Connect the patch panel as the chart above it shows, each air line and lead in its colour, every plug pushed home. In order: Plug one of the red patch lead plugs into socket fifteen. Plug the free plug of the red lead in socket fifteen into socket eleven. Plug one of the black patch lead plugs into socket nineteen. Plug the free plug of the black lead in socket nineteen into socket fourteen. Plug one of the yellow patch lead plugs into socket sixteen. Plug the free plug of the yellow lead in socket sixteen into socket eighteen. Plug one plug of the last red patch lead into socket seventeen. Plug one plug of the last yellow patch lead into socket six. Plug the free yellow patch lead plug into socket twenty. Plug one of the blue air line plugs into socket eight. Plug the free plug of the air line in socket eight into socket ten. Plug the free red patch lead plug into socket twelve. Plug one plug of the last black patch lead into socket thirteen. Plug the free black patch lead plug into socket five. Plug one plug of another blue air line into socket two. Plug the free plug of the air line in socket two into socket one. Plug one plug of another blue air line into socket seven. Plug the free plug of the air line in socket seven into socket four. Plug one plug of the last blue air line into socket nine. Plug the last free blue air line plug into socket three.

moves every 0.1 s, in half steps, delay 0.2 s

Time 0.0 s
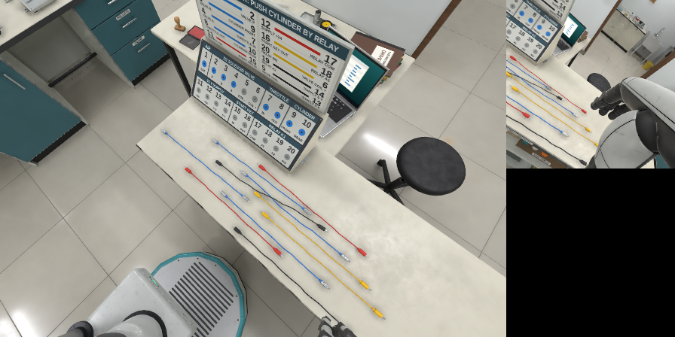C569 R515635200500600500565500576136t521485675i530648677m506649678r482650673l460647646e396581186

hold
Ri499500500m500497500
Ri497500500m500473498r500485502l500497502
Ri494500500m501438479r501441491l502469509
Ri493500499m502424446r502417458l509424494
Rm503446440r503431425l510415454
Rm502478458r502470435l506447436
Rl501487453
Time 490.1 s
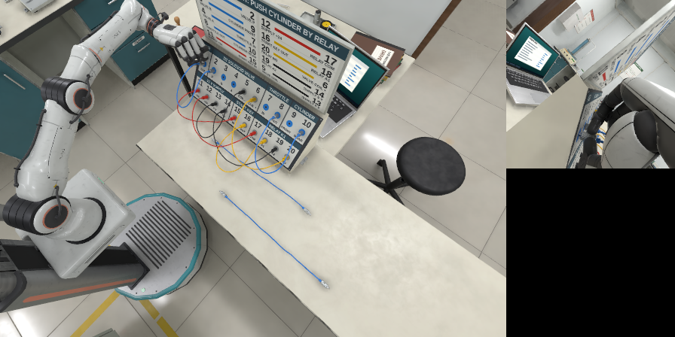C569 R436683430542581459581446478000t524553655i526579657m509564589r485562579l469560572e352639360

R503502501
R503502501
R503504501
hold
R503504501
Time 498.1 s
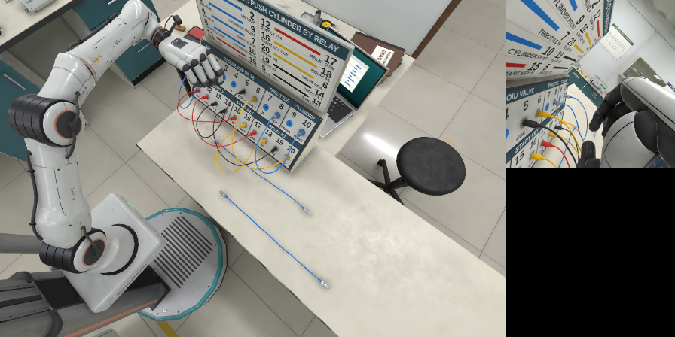C569 R456662383535586463577451459008t524546655i525588656m509562605r486557594l470556584e381607316

hold
R510498477503506501500
R521496453506512500500
R532494434511516500500
R538494421511522500500
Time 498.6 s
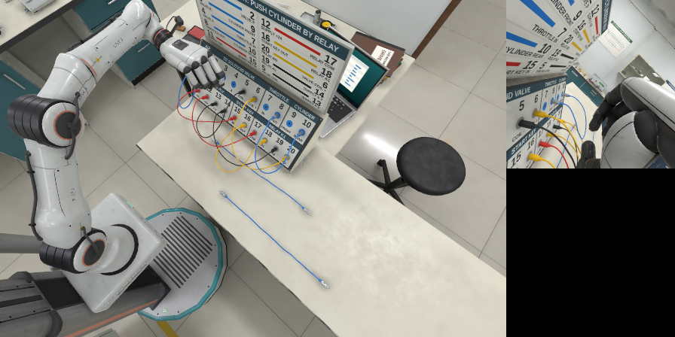C569 R458662378533587463575452454008t524546655i525588656m509562605r486557594l470556584e382605314

R540494416511524500500
R540494416511522500500
R540494416511522500500
R541496418508524499500
R543498417508524499500
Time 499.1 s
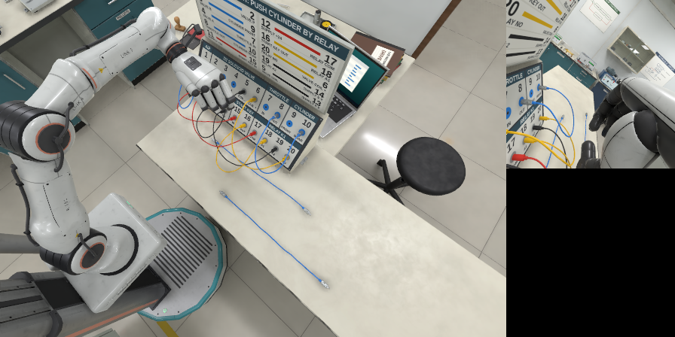C569 R468661356526591467564458435008t524546655i525588656m509562605r486557594l470556584e386596302

R541502418508522499500
R541504418507522497500
R544506419507522497500
R543506423509522496500
R543508423509522495500
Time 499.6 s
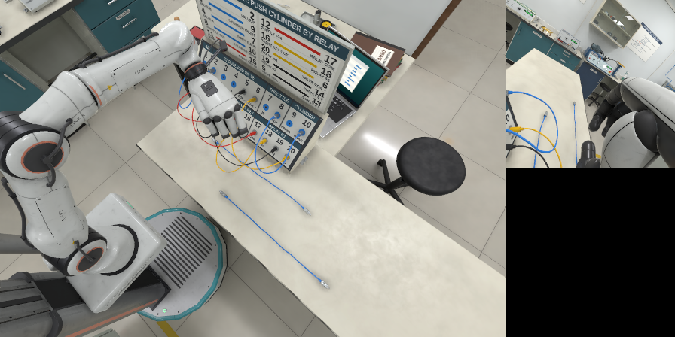C569 R479663334521593470547464420008t524546655i525588656m509562605r486557594l470556584e391592292

R543510421507522495500
R545512423507522495500
R545516423507520495500
R546516424506520493500
R544514425506520493500
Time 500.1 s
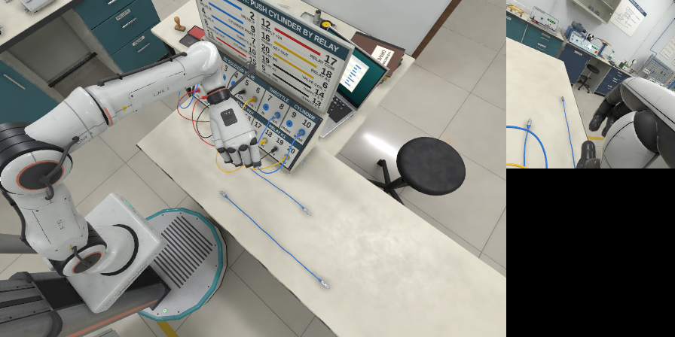C569 R492666313519595474528469409008t524546655i525588656m509562605r486557594l470556584e396591286

R544514425506520493500
R543516423506522493500
R546516424506522493500
R545516427506520493500
R546518424506520493500
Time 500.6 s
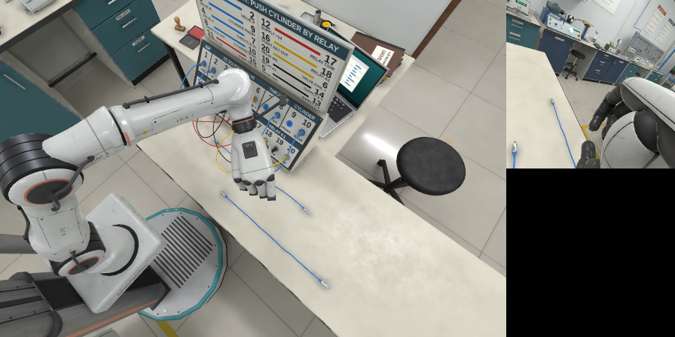C569 R503671295519595476510474404008t524546655i525588656m509562605r486557594l470556584e402591282

R544520425506520493500
R543518428505520492500
R542520426505520492500
R543522428505520492500
R541524428505520492500
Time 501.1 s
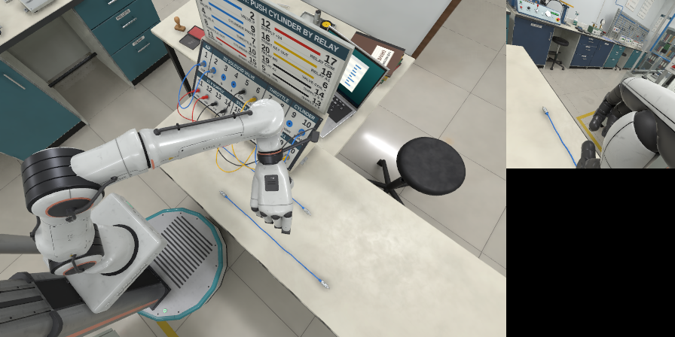C569 R516677275520595478489480403008t524546655i525588656m509562605r486557594l470556584e411595277

R543524428505520492500
R544524430505520492500
R543528432505520490500
R541532433505520490500
R541532433505520490500
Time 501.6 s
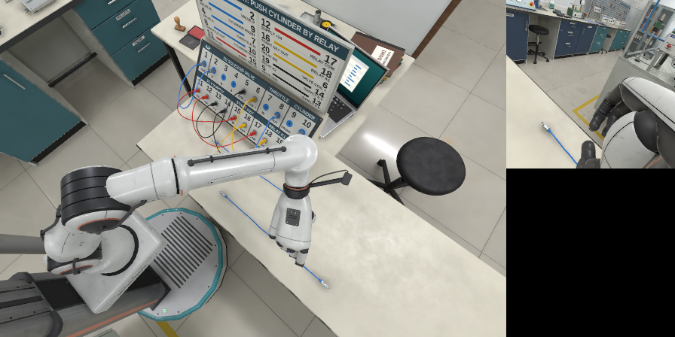C569 R529685253523595479466488407008t524546655i525588656m509562605r486557594l470556584e425604271

R539536434504520488500
R538542436503522486500
R535550441502522484500
R531558447501520485500
R528564455499516485500
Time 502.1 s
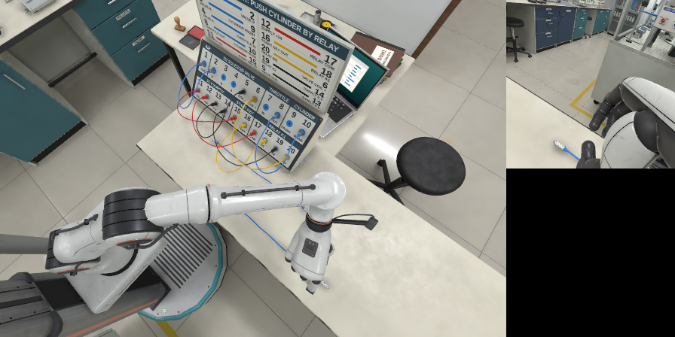C569 R540695236528593477448495415008t524546655i525588656m509562605r486557594l470556584e434613266

R525568460499514485500
R519576471500512489500
R511578483502508493500
R504564494
R498538501
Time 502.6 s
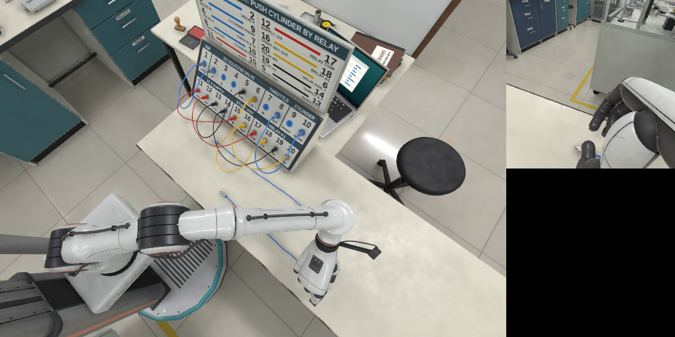C569 R548717225534590473435501424008t524546655i525588656m509562605r486557594l470556584e446630261

R496516501499498498500
R496504501
hold
hold
hold
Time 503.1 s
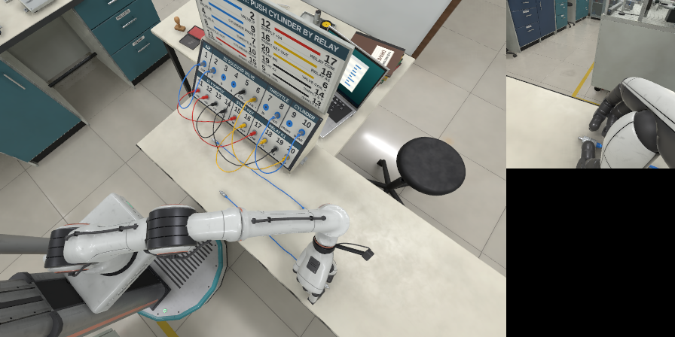C569 R548723225535589472436502423008t524546655i525588656m509562605r486557594l470556584e446632261

hold
R496498501
R494496502
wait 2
R498498501
hold
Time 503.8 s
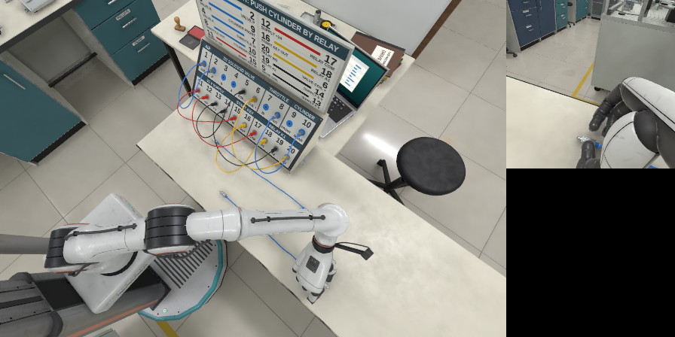C569 R547723225535589472436502423008t524546655i525588656m509562605r486557594l470556584e446631261

hold
R497502499
R497504499500502500500
R496506500
R496506501
R498508501
R498508501
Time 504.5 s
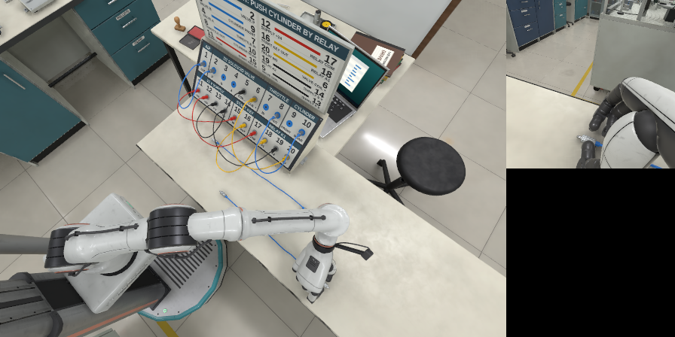C569 R547724225535590472435502424008t524546655i525588656m509562605r486557594l470556584e447632261

R498506501
R498504501
R497502499
R497500499500502500500
hold
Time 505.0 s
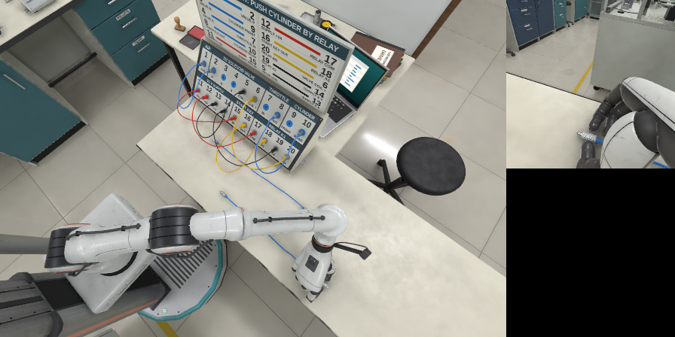C569 R547727225535589472435502424008t524546655i525588656m509562605r486557594l470556584e447634262

hold
hold
R498500501
R498502501
hold
R497500499
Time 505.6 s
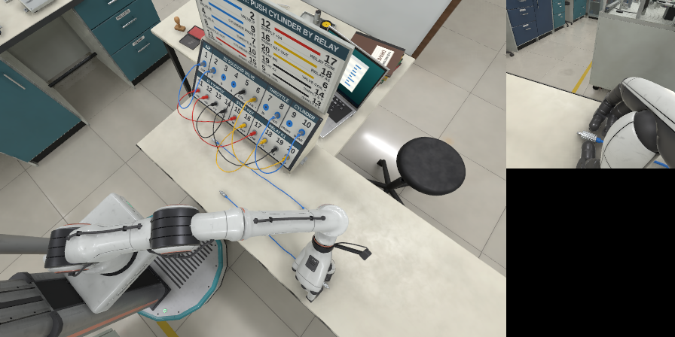C569 R547727225534590472434502425008t524546655i525588656m509562605r486557594l470556584e448634262

R497500499
R497502499
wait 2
Rt500502500i500498500
Rt500504500i500496500
Ri500496500
Rt499503500i500496500
R496498500t499503500i500496500
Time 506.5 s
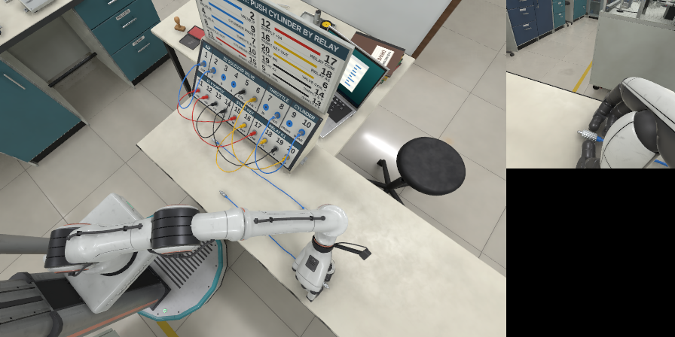C569 R548728225535590472434502425005t525548654i525586656m509562605r486557594l470556584e448635262

Ri500496500
R498500501t500499500i499500500
Rt500500499i500498499m500500499r500500499l500500499
Rt501503498i501496498m500500495r500500496l500500496
Rt501504498i501495498l501500496
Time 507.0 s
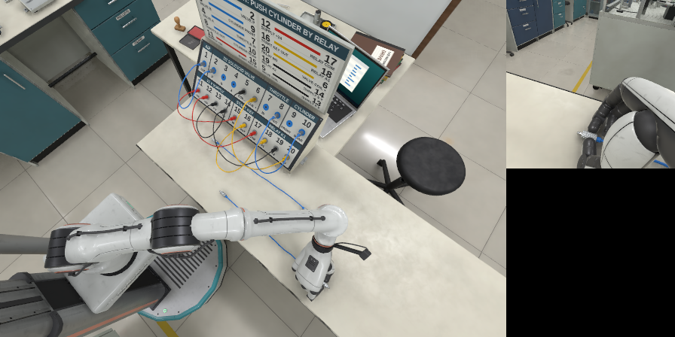C569 R547728225534590472434502425000t525551654i526582656m509562605r486557594l470556584e448635262

Rm500500495r500500496l501501496
Rt500505498i500496498m500500496r500500496l501501496
Rm500500496r500501496
R497496499t500507498i501494498m500500496r500501496l500501497
R497492499t501511496i502490496m500500496r500501496l500501497
